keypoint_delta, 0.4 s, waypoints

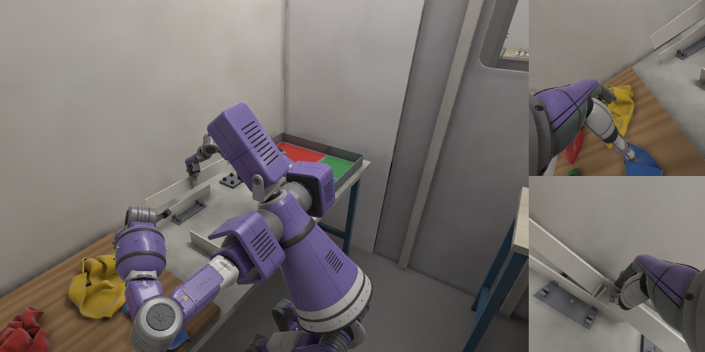R -343 792 1294, -4 100 0, -83 -3 55, 0, tips 17 40 124, 21 54 125, 4 52 125, -12 50 121. L -417 737 750, 0 100 0, 82 0 -57, 96, tips 15 12 123, 21 -106 124, 4 -106 125, -13 -107 122. Base. Camera 1760, -1 52 85, 100 2 0

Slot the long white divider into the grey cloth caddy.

R668475507484499492473495490t500533482i498478489m501490495r500499499 L500501500500499499500499499 B500500500
